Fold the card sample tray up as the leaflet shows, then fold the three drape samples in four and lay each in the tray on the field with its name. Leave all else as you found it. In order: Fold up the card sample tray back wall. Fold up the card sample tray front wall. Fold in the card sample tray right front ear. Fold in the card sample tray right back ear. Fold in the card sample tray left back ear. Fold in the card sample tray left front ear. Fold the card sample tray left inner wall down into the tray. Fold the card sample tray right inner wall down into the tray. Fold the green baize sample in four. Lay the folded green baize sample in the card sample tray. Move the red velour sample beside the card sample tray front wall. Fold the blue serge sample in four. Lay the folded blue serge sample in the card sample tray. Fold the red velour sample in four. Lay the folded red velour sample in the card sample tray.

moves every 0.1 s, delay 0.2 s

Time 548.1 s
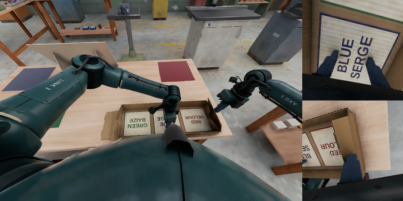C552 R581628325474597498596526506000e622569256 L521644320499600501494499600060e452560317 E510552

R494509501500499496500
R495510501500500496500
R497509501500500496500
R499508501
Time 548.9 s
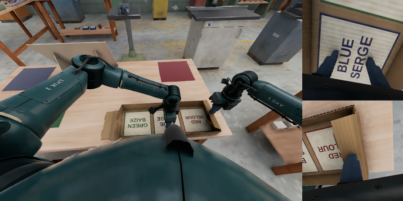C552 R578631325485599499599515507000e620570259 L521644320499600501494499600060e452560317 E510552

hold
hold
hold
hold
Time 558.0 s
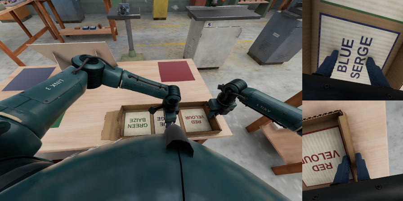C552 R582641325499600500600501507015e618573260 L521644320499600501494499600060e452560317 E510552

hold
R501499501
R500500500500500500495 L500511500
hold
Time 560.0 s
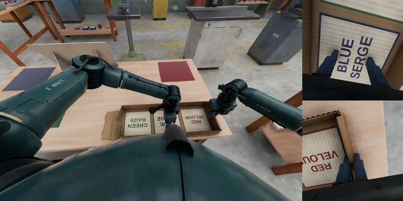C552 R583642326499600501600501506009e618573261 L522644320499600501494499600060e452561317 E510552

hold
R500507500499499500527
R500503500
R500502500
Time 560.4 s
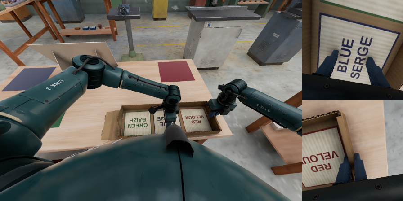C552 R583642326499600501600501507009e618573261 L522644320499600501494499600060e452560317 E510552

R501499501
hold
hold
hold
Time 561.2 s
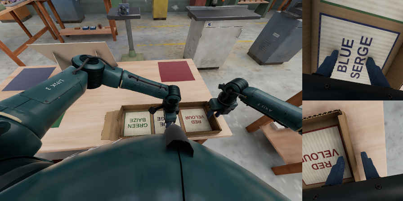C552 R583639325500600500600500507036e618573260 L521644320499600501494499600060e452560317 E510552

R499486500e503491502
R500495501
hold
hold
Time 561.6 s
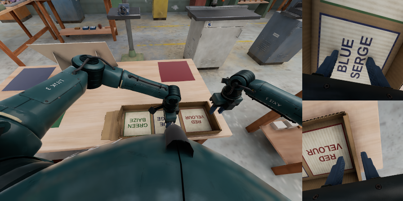C552 R582630325500600500600500507036e620569260 L521644320499600501494499600060e452560317 E510552

R499500501500500500524 L500496500500500500460
R498499501 L498481500500500500460e496485504
R497498500500501500500 L489466500500500500460
R497497498 L478462499500501500460
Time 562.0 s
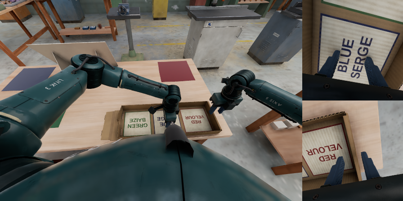C552 R582630324500600500600500507042e620568260 L521643319499600501494499600050e452560316 E510552

R497497498 L472474500500507500464
R496498499 L471489501500515500500
R485500499 L472499502500519500500
R473501498 L473501503500520500500
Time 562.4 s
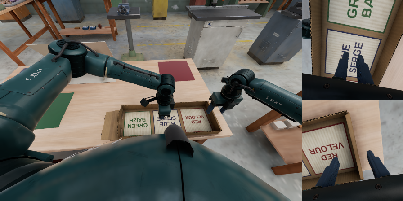C552 R581629324500600500600500506060e620568260 L512630319499600501500499600014e443551319 E510552

R465502498500500500500 L473501503500520500500
R463503498 L473500503500520501500e478491497
R463503497 L473500503500520501500
R464502497 L473500504500520500500
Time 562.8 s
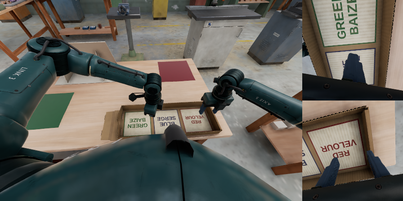C552 R569629323499600500600501506060e617570264 L501630320500600502529498596000e431549318 E510552

R464502497 L472501503499519500500
R463502498 L472501503499519500500
R463502497 L472501503500519500500
R463502497 L473501503500520500500
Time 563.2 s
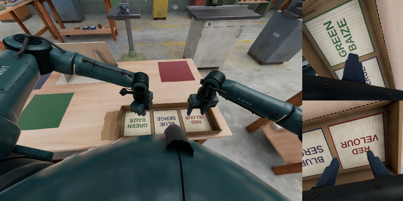C552 R554630322500600500600500506060e610573270 L489630321500600501555499584000e421546315 E510552

R463502497 L474500503500520501500
R464502497 L474500502500519501500
R463502497 L473500503500519500500e480492490
R463504498 L473500504500520500500
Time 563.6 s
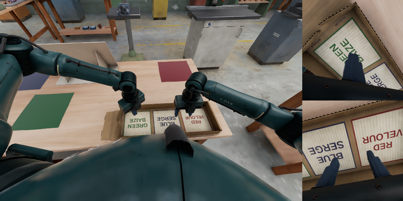C552 R538631321500600500600500506060e601577276 L478630322500600501576499564000e411544311 E510552

R468508499 L473500504500520500500
R475513499 L472500504500520500500
R480516499 L473500503500520500500
R482518499 L474500503500520500500
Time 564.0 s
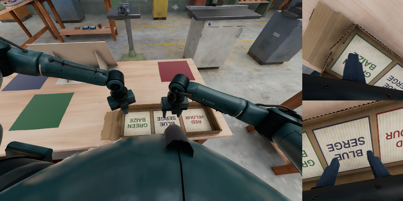C552 R524633320500600500600500506060e590579282 L466630323501600501591499540000e403541307 E510552

R485521499 L474500503500519500500
R490522500 L475500503500518500500
R495515500 L484501501500512501500
R498506500 L494503500
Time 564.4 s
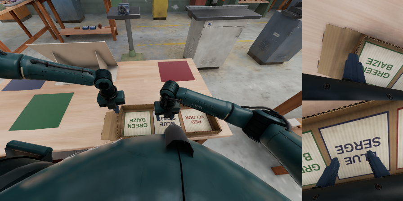C552 R517641319500600500600500506060e583583283 L455630325502600501599498513000e394541300 E510552

hold
hold
hold
hold
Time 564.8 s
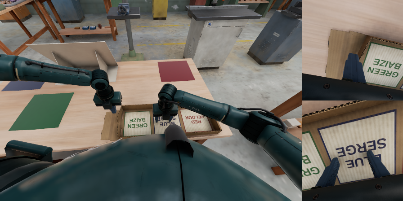C552 R516644319499600500600501506060e581584282 L452631325501600501600499506000e392541298 E510552

hold
hold
R500499499
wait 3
R500501501
R501503501
R501504501
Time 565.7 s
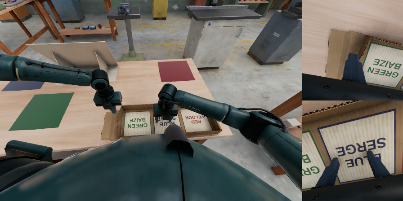C552 R516643319499600500600501506060e582584282 L452631325501600501600499506000e392541298 E510552

R501504500500501500500
R500504500
R500504500
R500503500
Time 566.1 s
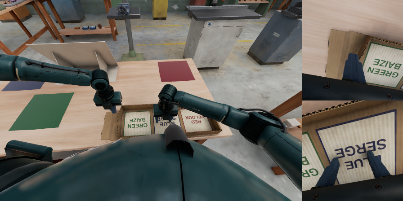C552 R517645320499600500600501506060e581585282 L452631325501600501600499506000e392541298 E510552

R501504500
R501505500
R501506500
R501508500
R501509500
hold
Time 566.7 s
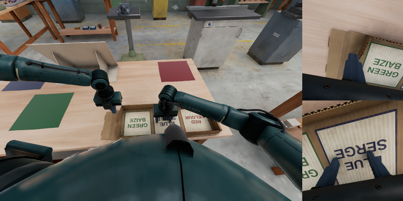C552 R517646320499600500600501505060e581585282 L452631325501600501600499506000e392541299 E510552

hold
L499513502
L499524503499500499500
L500523502e507507506
L503514501
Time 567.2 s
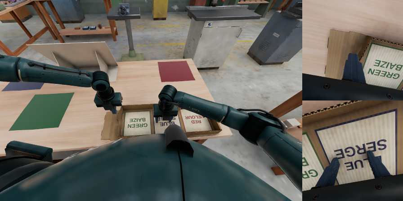C552 R517646320499600500600501505060e581585282 L452634325501600501600499506000e392541299 E510552

L509506498
L515503495
L520501497
L521501500
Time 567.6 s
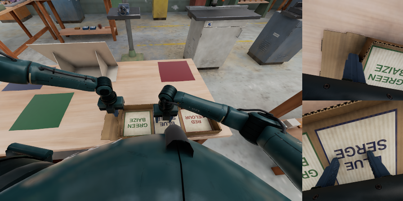C552 R517646320499600500600501505060e581585282 L454639325502600500600498506000e395544302 E510552

L521500504
L520500507
L519500511
L517500513
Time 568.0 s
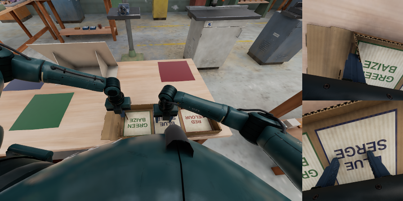C552 R517646320499600500600501505060e581585282 L463639325501600501600498506000e401545306 E510552

L515500516
L512500517
L507501512
hold
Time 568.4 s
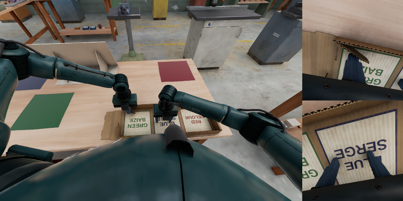C552 R517646320499600500600501505060e581585282 L470639330501600500600499506000e408546310 E510552

hold
L499500499
L494500492
L487500485
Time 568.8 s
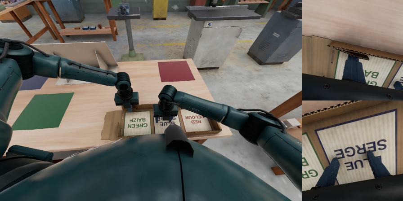C552 R517646320499600500600501505060e581585282 L471639332501600500600498506000e410547311 E510552

L480500483e482495490
L477500486e479492488
L474500491
L474499495
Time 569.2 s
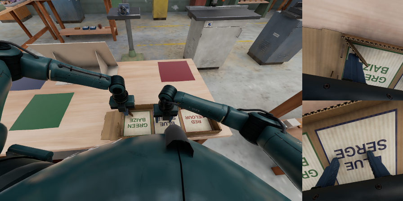C552 R517646320499600500600501505060e581585282 L465639326502600501600498506000e405546308 E510552

L478493501
L484486503
L491480503
L498479502
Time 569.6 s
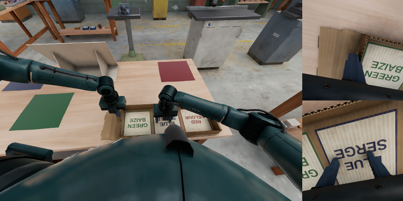C552 R517646320499600500600501505060e581585282 L455637324502600501600498506000e396544302 E510552

L500487501
L501496501
hold
hold
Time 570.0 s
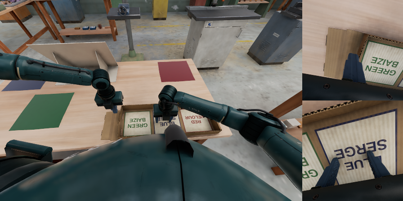C552 R517646320499600500600501505060e581585282 L454630325502600501600498506000e393540299 E510552

hold
hold
L500502502
hold
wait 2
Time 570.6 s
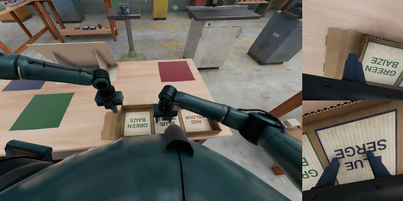C552 R517646320499600500600501505060e581585282 L454630325502600501600498506000e393540300 E510552

L496500494500500499540
L492500487500500498540
L490499484500500498540
L490499484500500498540
L491500485500500498540
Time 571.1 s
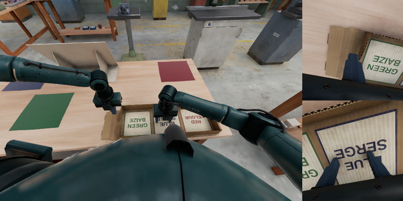C552 R517646320499600500600501505060e581585282 L452630322503600501600497506000e390541297 E510552

Re499503498 L492501486500500497540e485507482
L492506491500500498540
L492512496500500500540
L493515499500500500540
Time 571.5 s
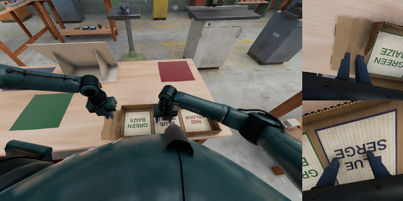C552 R517646320499600500600501505060e581585282 L449630315506600501600494506017e384542290 E510552

L494514501500500500540
L495515501499500500537
L499516502
L500516501
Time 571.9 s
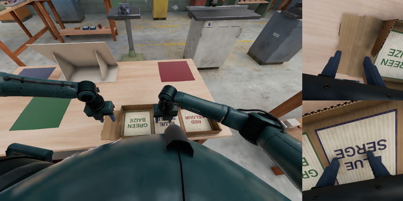C552 R517646320499600500600501505060e581585282 L445635314507600501600493506053e382544288 E510552

L500515501
L500510501
L500506501
hold
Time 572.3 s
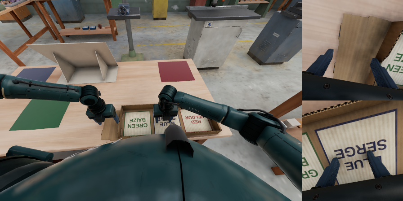C552 R517646320499600500600501505060e581585282 L445641314507600501600493506081e384547290 E510552

hold
hold
L501503499
L502505498501500501500
L502505499
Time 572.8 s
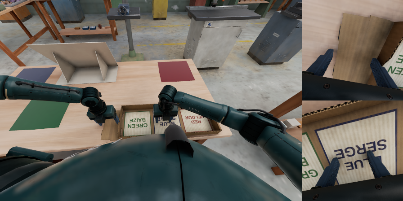C552 R517646320499600500600501505060e581585282 L445643314507600501600493506081e384547290 E510552

L501503500
L500502501
L500502501
L501502501
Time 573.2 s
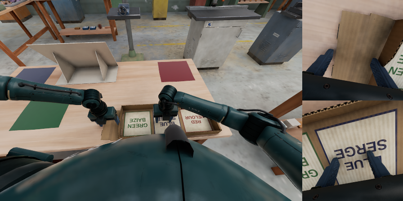C552 R517646320499600500600501505060e581585282 L446644314506600502600494506081e385548291 E510552

L502502501
hold
L501502501
L501501501
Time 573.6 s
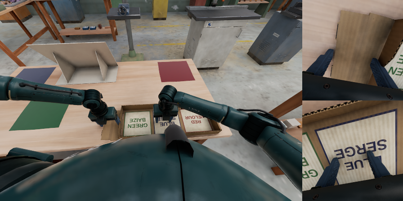C552 R517646320499600500600501505060e581585282 L446644314506600502600494506080e385548291 E510552

L502501501
hold
L501502501
L502502501
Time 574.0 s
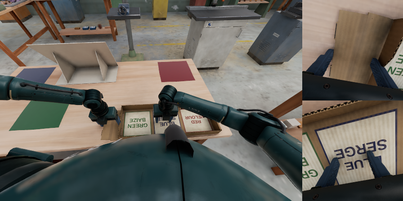C552 R517646320499600500600501505060e581585282 L447644314506600502600494506081e386548292 E510552

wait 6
L503501501
L504501501
L505499501
L505497501
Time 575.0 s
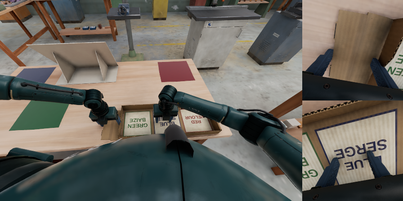C552 R517646320499600500600501505060e581585282 L447644314506600502600494506081e386548292 E510552

L505495501
L506493501500500499497
L506491501500500498500
L507489501500500496500
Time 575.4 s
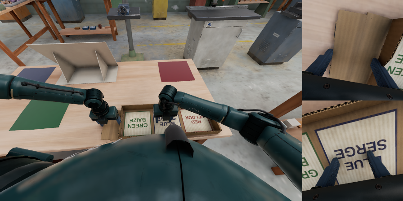C552 R517646320499600500600501505060e582585282 L447643314505600502600495506082e386548292 E510552

L503489501500500495500
L502488501500500493500
L503486501500500491500
L504485501501500490500
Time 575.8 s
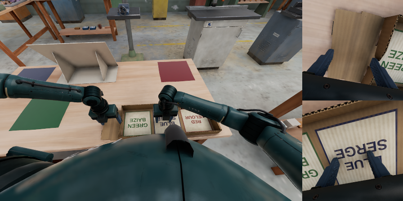C552 R517646320499600500600501505060e581585282 L449639314509600502599491506079e385547290 E510552

L505484501501500489504
L505484501500500489500
L507483501500500488500
L507485501501500489497
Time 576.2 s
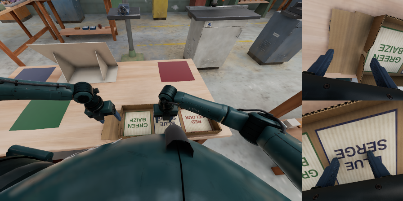C552 R517646320499600500600501505060e581585282 L450633314522597503597478506082e379545283 E510552

L504491501501500493500
L502497501500500497500
hold
hold
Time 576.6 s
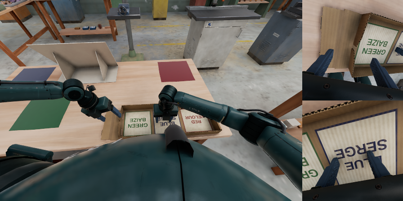C552 R517646320499600500600501505060e581585282 L453627314536593504593464505080e376544277 E510552

hold
hold
Le500505498
Le498509495
Le498511494
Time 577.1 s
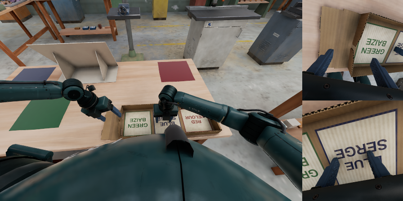C552 R517646320499600500600501505060e581585282 L453627314537593504593463505080e376544277 E510552

Le498511494
hold
Le500510496
Le500512495
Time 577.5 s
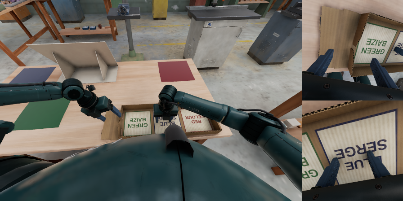C552 R517645320499600500600501505060e581585282 L453626314536593504593463505080e375548275 E510552

Le499511494
Le500511495
hold
Le501511496
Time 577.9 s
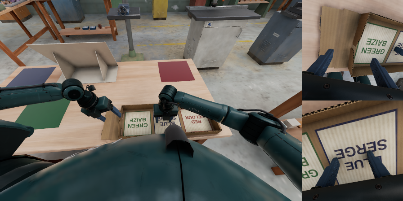C552 R517646320499600500600501505060e581585282 L453626314536593504593463505080e374552273 E510552

Le500512494
Le500513493
Le501513494
Le501513494
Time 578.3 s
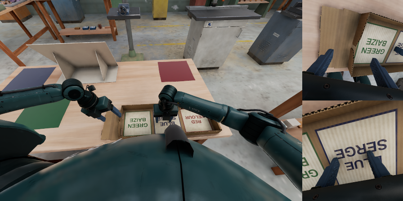C552 R517646320499600500600501505060e581585282 L453627314537593504593463505080e374557271 E510552

Le502514494
Le502515493
Le503518492
Le504519492
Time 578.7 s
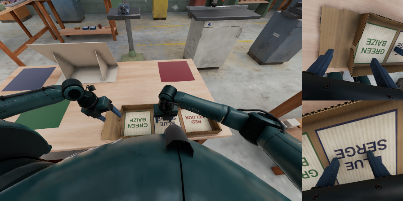C552 R517646320499600500600501505060e581585282 L453627314537593504593463505080e375562268 E510552

Le506522491
Le508525490
Le510528489
Le512530488
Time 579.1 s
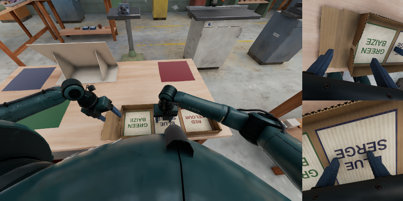C552 R517646320499600500600501505060e581585282 L453626314537593504593463505080e376570264 E510552

Le515532487
R500508499500500500476 Le517531488
R500498499 L497501502500500498500e512520489
R501486498 L493501504500500496500
